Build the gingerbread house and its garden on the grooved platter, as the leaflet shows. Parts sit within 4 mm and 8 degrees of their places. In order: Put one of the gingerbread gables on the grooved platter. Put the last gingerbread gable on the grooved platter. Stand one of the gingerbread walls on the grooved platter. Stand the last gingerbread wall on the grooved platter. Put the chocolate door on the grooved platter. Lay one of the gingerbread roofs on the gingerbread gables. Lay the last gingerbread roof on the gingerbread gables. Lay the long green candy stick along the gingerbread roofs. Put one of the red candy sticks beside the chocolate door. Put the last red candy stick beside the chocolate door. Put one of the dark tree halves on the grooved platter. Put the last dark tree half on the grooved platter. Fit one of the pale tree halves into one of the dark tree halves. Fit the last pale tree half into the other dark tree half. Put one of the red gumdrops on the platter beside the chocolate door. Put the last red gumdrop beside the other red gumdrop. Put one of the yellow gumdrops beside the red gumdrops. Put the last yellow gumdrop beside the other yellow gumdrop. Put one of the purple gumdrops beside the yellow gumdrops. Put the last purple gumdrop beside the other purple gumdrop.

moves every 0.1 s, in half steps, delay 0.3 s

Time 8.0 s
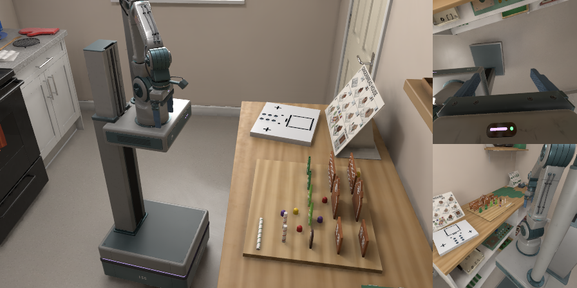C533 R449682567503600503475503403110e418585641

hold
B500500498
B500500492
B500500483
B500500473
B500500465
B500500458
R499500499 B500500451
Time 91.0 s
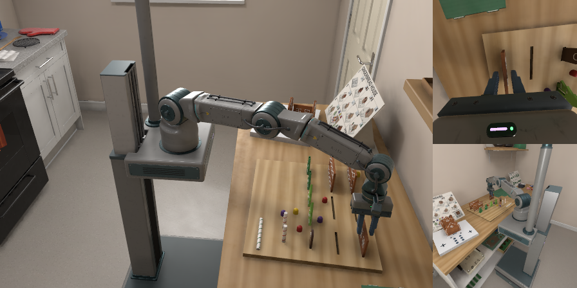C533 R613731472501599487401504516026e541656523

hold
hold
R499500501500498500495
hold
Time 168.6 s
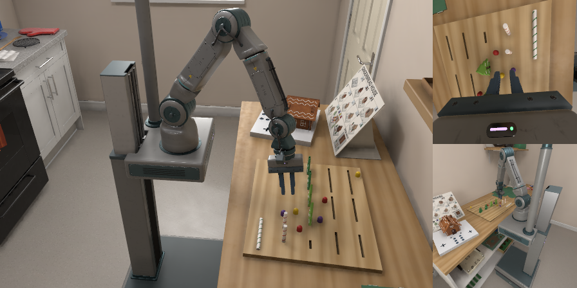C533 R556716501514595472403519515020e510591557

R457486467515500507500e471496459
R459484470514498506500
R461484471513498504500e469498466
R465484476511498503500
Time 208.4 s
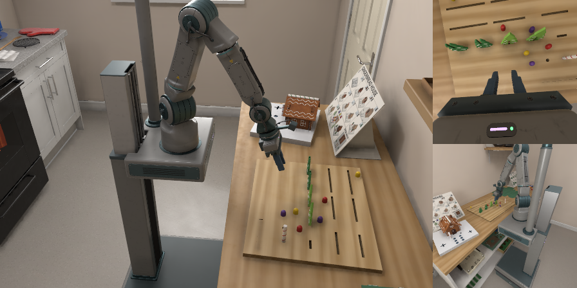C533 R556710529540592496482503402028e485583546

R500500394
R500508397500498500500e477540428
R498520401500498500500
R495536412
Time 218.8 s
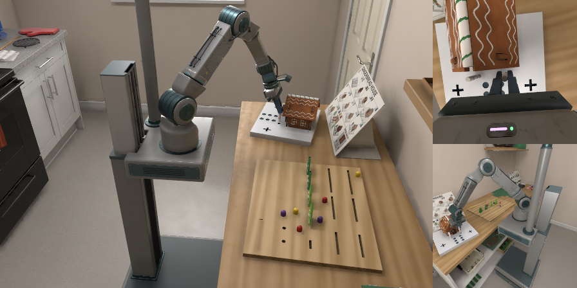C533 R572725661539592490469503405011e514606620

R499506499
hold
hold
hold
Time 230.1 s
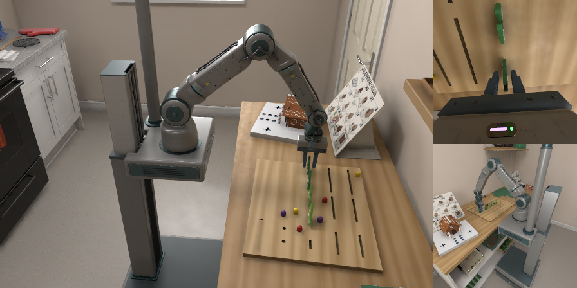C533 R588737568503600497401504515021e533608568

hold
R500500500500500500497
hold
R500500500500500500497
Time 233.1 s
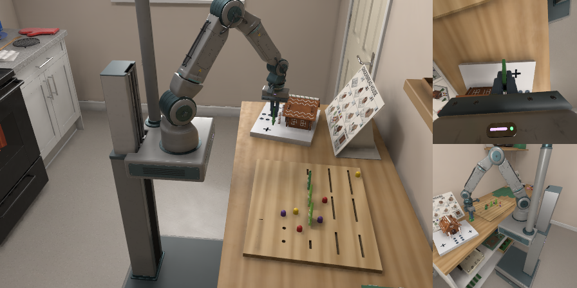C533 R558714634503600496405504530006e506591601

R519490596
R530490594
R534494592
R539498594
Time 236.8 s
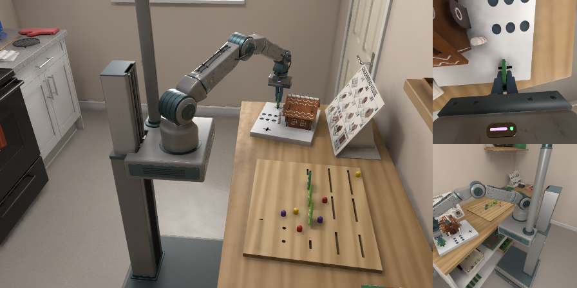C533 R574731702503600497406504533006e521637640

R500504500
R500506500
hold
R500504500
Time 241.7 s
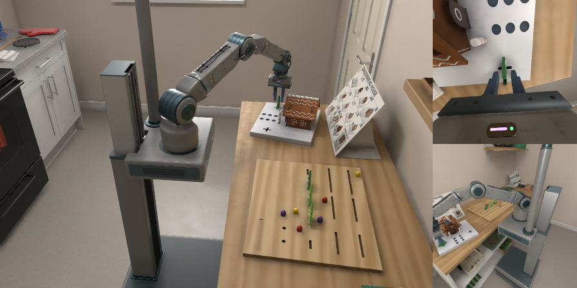C533 R573730702503600497406504533025e521636640

R465470430
R457482416
R456494409
R460496405499498501500
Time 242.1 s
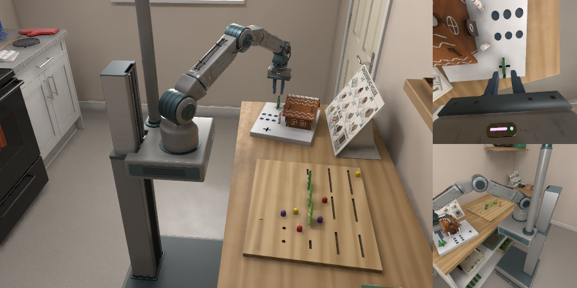C533 R571719697503600497406504533025e518625635

R464494401
R470490398e482444439
R477492399
R483496399
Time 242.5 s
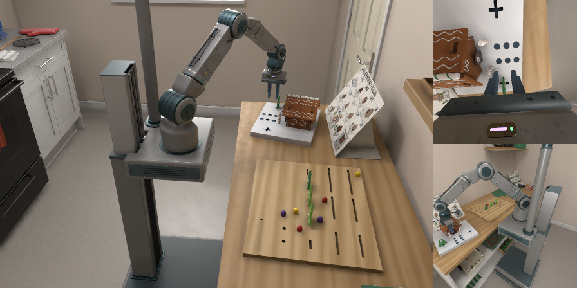C533 R563716679503600497405504532025e512608625

R486500399
R490502398
R500502394500498500500
R508502394500496500500
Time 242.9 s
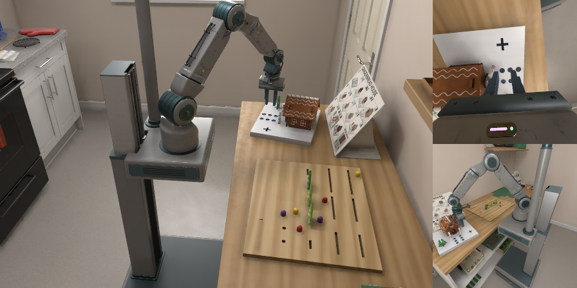C533 R558715658503600497405504532025e509598613

R518502396
R524504398499496501500
R526502401499494501500
R528500403500494500500
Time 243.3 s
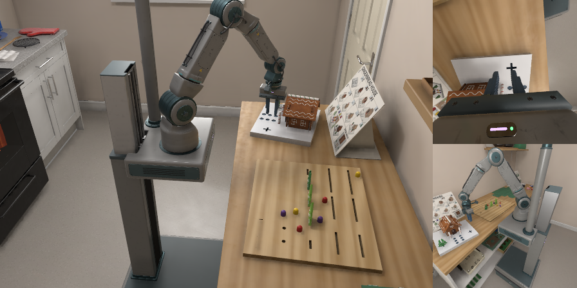C533 R558715636503600497405504531025e507592602

R529498404500496500500e512496449
R529500404500496500500
R528502400500494500500
R527502396500494500500
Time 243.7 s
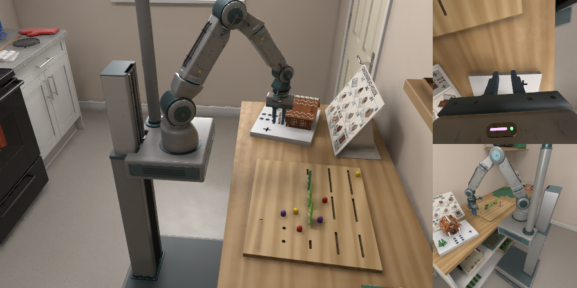C533 R563716616503600497404504527025e509591593

R527500393499494499500
R528500394
R532498399499496501500
R535496401499494501500
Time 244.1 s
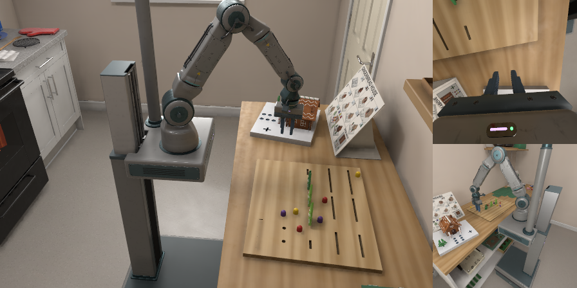C533 R569716595503600497403503524025e512591582

R534500400500494500500
R529502401500496500500
R526502404500496500500e516516448
R524502410499494499500
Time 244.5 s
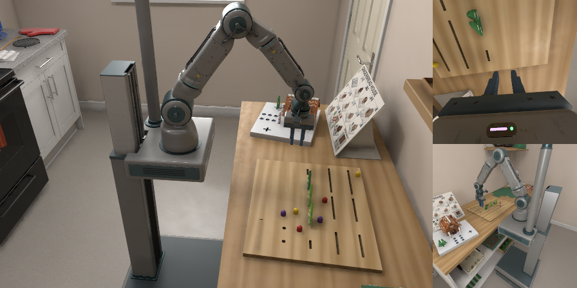C533 R576716574503600497402503520025e515592573

R521506421
R518512438500498500500
R512524463500498500500
R504532484
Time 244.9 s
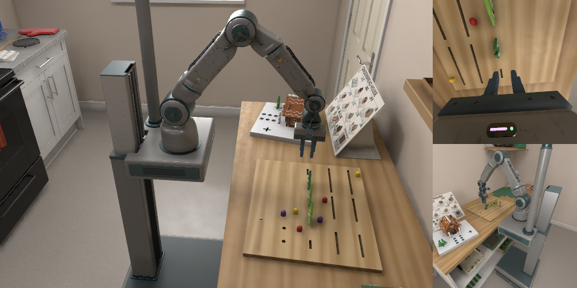C533 R582716554503600497401503516025e519596563

R500526497
R501516499
R501508499
hold
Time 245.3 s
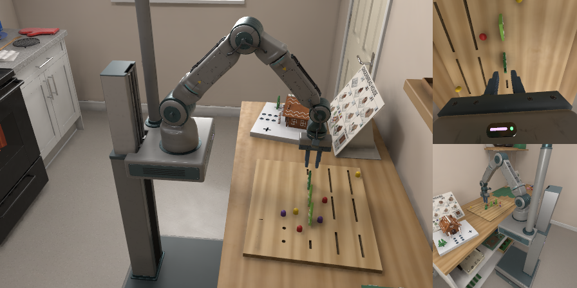C533 R584721545503600497401504515025e522600558

hold
hold
R499504501
R497510503
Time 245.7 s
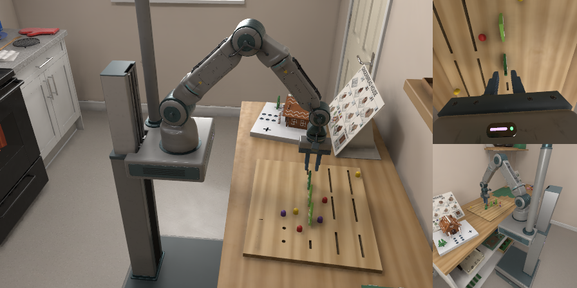C533 R585723545503600497401504515025e524601558

R497518503
R499522501
R499528499
R501532499
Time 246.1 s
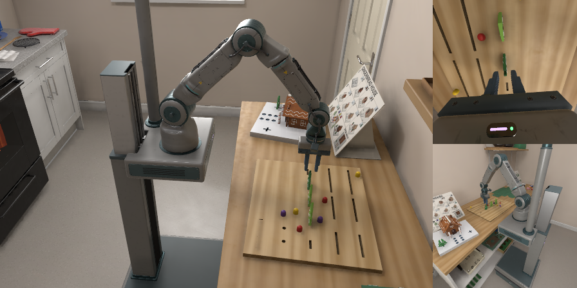C533 R584724545503600497401504515025e524601558

R500536500
R501536501
R499530501
R500522500
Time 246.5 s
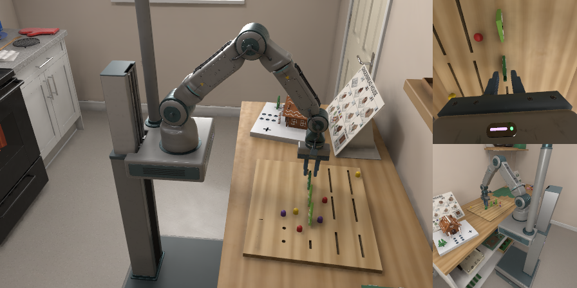C533 R584730545503600497401504515025e527604557

R499514499
R500508497
hold
hold
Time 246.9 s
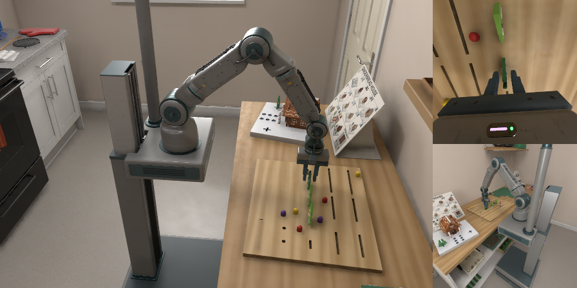C533 R584736545503600497401504515025e530607557

R500500500
hold
R500500500500500500495
hold
R500500500500500500495
hold
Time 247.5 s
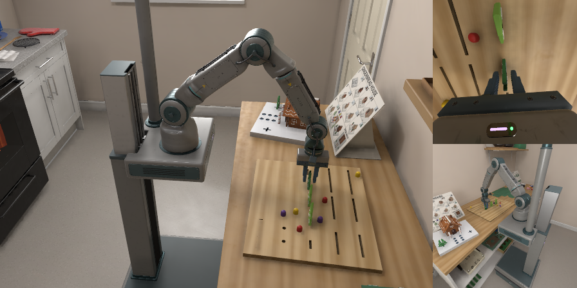C533 R584737545503600497401504515025e531608556

R500500500500500500495
hold
R500500500500500500497
hold
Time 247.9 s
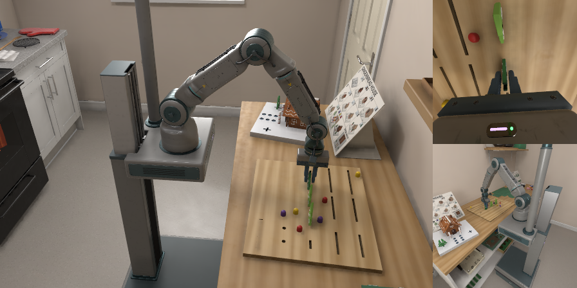C533 R584737545503600497401504515010e531608556

R500500500500500500497
hold
hold
hold
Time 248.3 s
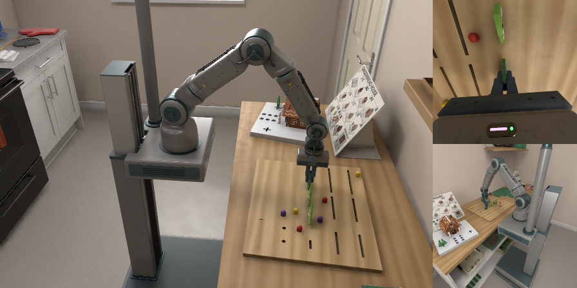C533 R584737545503600497401504515007e531608556

R500492500
R500482500
R499468501
R499458501
R494450508
R493450521
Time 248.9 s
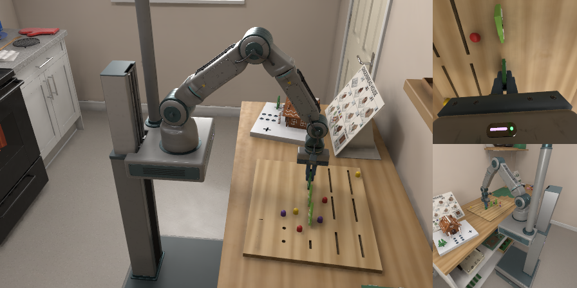C533 R584734545503600497401504515006e530607557

R485464551500502500500e473472524
R479480576500504500500
R474492593500506500500
R472494600500506500500
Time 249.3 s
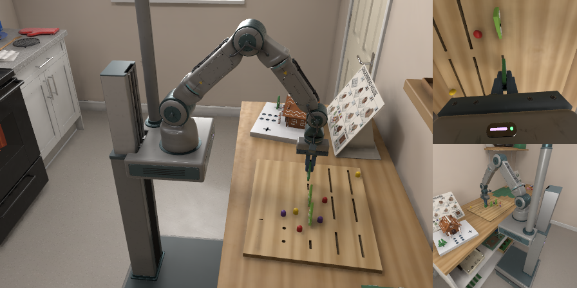C533 R583725548504600497401504515006e525601559

R469494603501506501500
R466494600
R468498599500504500500
R469502600500506500500
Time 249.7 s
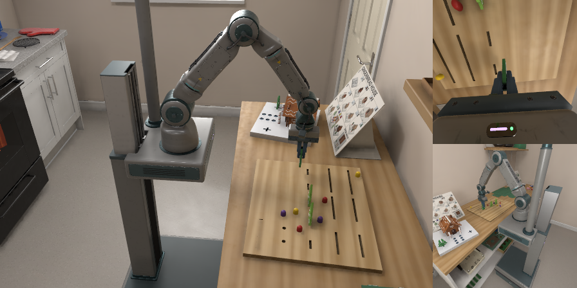C533 R577723568504600497402504519006e520597568

R469500600500506500500
R466498600501506501500
R466498600
R469498603500504500500e487498547
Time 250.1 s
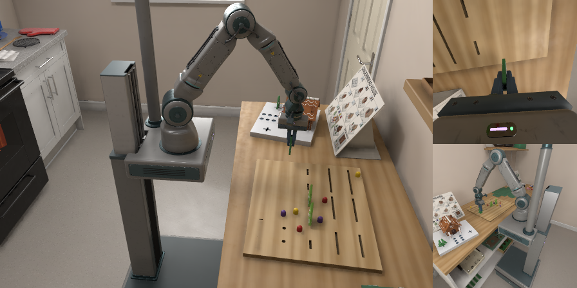C533 R571722588503600497403504523006e517594579

R471496602500506500500
R469494600500506500500
R466496600500506500500
R465500601500504500500
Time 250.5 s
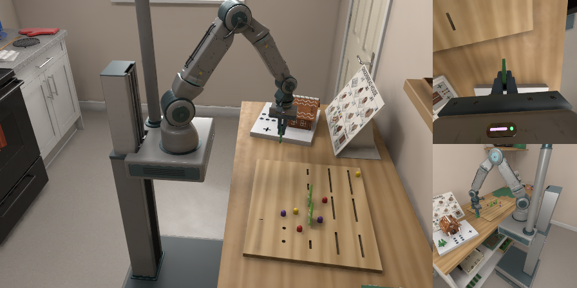C533 R564722609503600496404504526006e513593590

R468500599500504500500
R472500592501504501500
R479510576501504501500
R489520558
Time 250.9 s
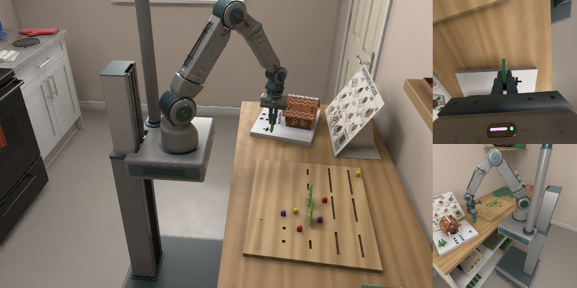C533 R557721630503600496405504530006e509593601

R501530541
R508534528
R507528516
R503516509
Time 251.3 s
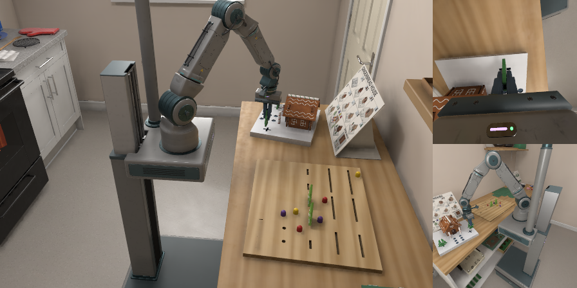C533 R553724645502600496405503532006e508596610

R501506504
hold
hold
hold
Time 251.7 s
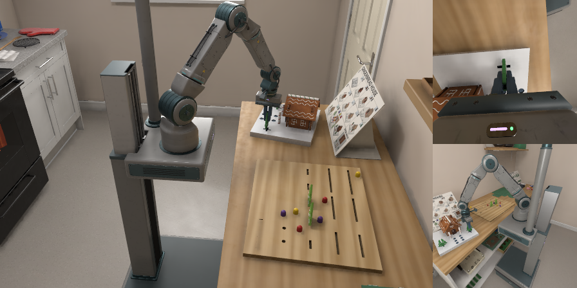C533 R554729648502600496405503532006e511600614

R500502497
R501504496
R501506496
R501506496
R501506496
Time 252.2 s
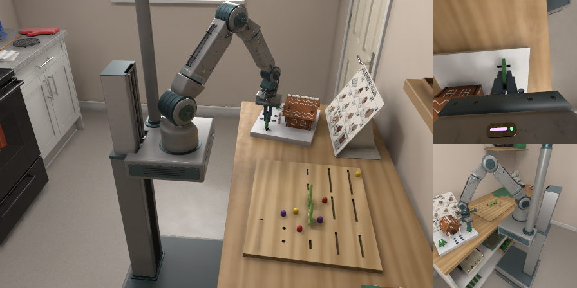C533 R554729648502600497405503532006e511601614

R500506497
hold
R500500500
hold
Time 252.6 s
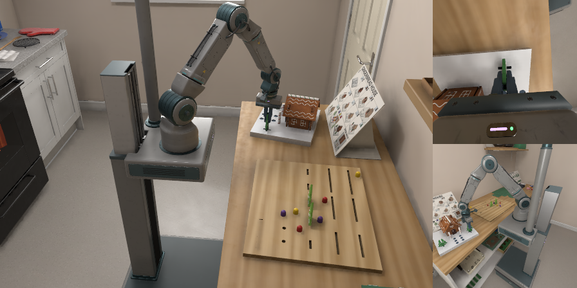C533 R554731647502600497405503532006e512601614

hold
R501500501
hold
hold
R503500500
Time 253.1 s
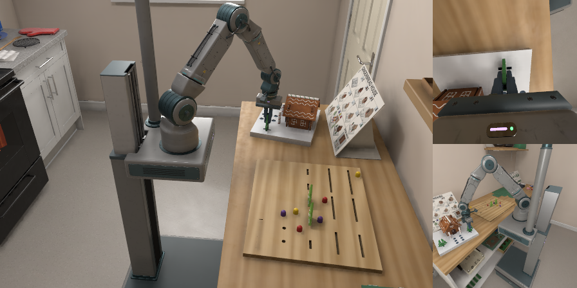C533 R554731647502600497405503532006e512601615

hold
hold
R499500499
hold
hold
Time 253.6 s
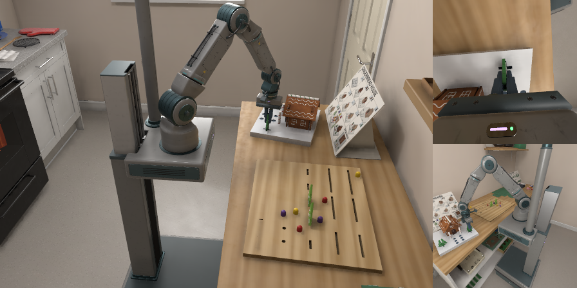C533 R555731648502600497405503532006e513602615

hold
R497500500
R497502500
R499504499
R500504500
R500504500
R500500500
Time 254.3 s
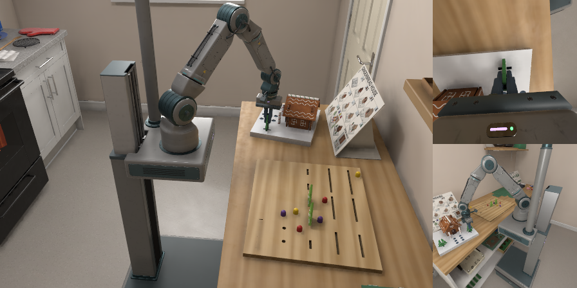C533 R554732647502600497405503532006e513602615

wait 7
R501498501
hold
R500500500
R499502499
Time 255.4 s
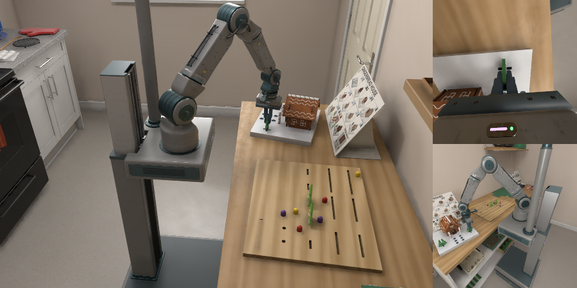C533 R554732647502600496405503532006e513602615

R500504500
R501506501
R501506501
R501504499
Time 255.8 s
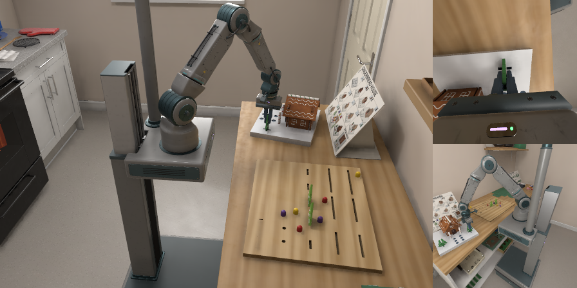C533 R554732648502600497405503532006e513602615

R500504500
R499506499
R500506500
R500504500
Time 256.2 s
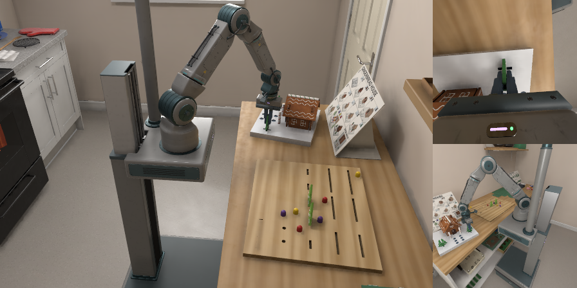C533 R555733648502600497405503532006e513603615

R500504500
R499504499
R499504499
R500504500
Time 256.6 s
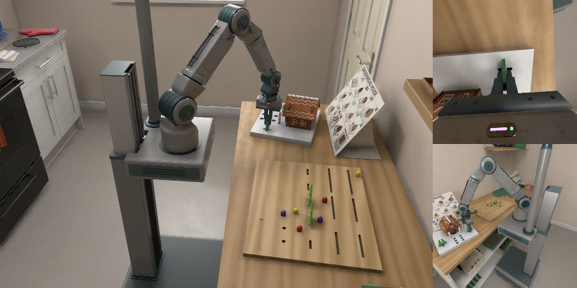C533 R555734648502600497405503532006e514603616

R500504500
R500504500
R500504500
R500504500
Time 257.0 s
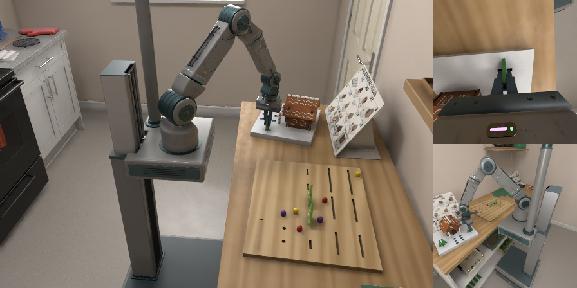C533 R555735648502600497405503532006e514604616

R503504500
R500506500
R500500500
hold
hold
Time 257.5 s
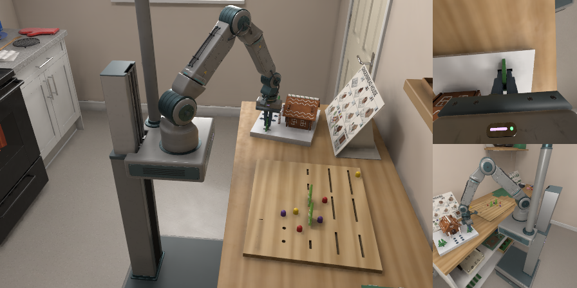C533 R555736648502600497405503532006e515604617

hold
hold
hold
R500500500500500500519
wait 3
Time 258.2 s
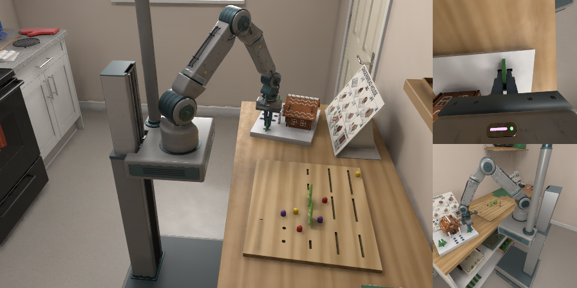C533 R555736648502600497405503532006e514604617

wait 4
R500492500
R500484500
R500468500
R500456500
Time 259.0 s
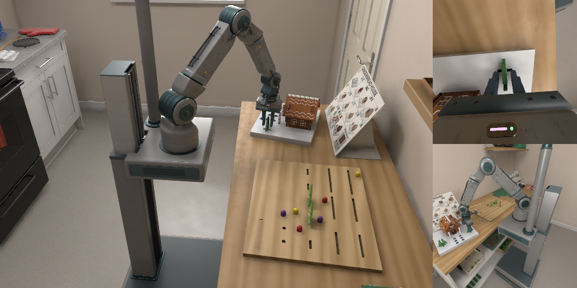C533 R555736648502600497405503532025e515604617

R501442499
R503434494
R506442472
R509458446
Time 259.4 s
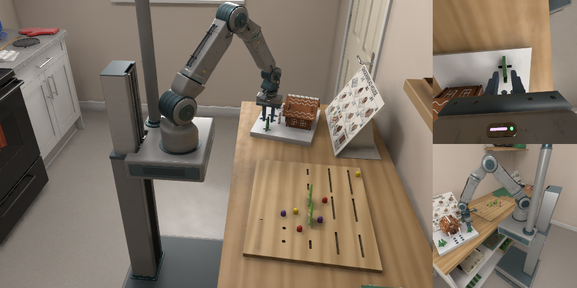C533 R555729648502600497405503532025e512601615

R515478421500498500500
R519492408500496500500
R522500400499496499500
R522500397499496499500
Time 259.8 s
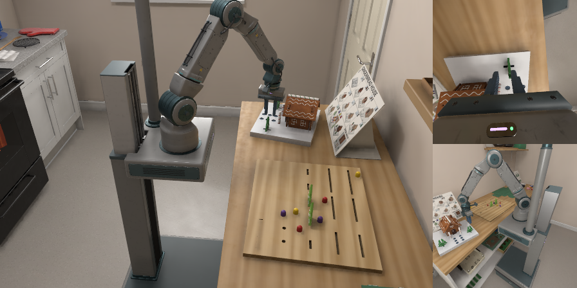C533 R556718641502600497405503532025e507594608

R521498396500496500500
R522498394500496500500
R524498396500496500500
R522498397500494500500
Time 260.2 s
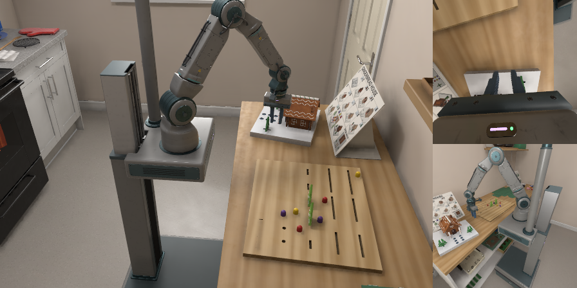C533 R561717620503600497404504529025e508591598

R521500396e513498445
R520502391500496500500
R521500390500496500500
R522500391499496499500
